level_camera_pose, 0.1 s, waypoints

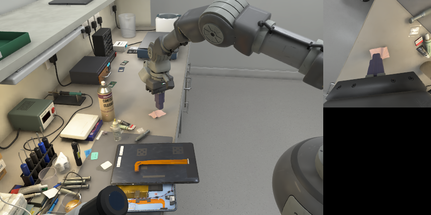R -17 557 847, -3 100 -3, -82 -4 -58, 0. Camera 1348, -1 56 83, 100 1 0
R496639462497600497418496442000

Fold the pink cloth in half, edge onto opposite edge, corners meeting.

R495640461498600497418496442016
